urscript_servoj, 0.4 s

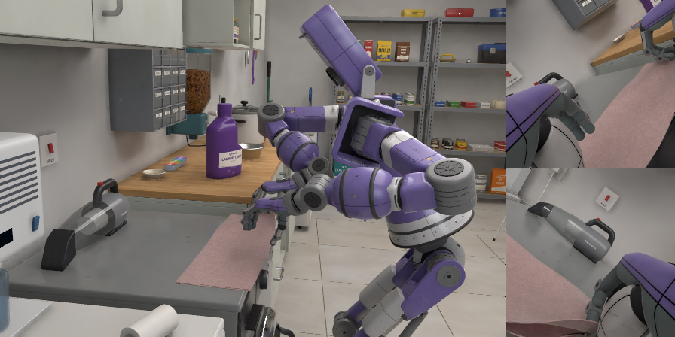R joints 120 0 -123 135 -161 107 -50, 374 74 46, 41 9 -91, 89 19 42, 0, tips 11 26 125, 20 35 101, 5 36 96, -13 67 122. L joints -46 56 54 141 84 -25 -20, 341 290 64, 32 -18 -93, -81 46 -37, 59, tips 15 -10 124, 21 -84 125, 4 -84 125, -13 -85 121. Torso joints 402. Camera 176 1543 502, 15 -97 -21, -99 -16 2
servoj([2.0929, -0.0037, -2.1434, 2.3486, -2.8034, 1.8740, -0.8658]) # right
rq_move(255) # right
set_thumb([0.011, 0.026, 0.125]) # right
set_index([0.020, 0.035, 0.101]) # right
set_middle([0.005, 0.036, 0.096]) # right
set_ring([-0.013, 0.067, 0.122]) # right
servoj([-0.8032, 0.9818, 0.9380, 2.4565, 1.4621, -0.4339, -0.3524]) # left
rq_move(99) # left
set_thumb([0.015, -0.010, 0.124]) # left
set_index([0.021, -0.084, 0.125]) # left
set_middle([0.004, -0.084, 0.125]) # left
set_ring([-0.013, -0.085, 0.121]) # left
set_torso([0.402])

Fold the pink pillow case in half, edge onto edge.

set_thumb([0.012, 0.040, 0.124]) # right
set_index([0.020, 0.031, 0.096]) # right
set_middle([0.005, 0.034, 0.094]) # right
set_ring([-0.013, 0.067, 0.121]) # right
rq_move(98) # left
set_ring([-0.013, -0.084, 0.121]) # left
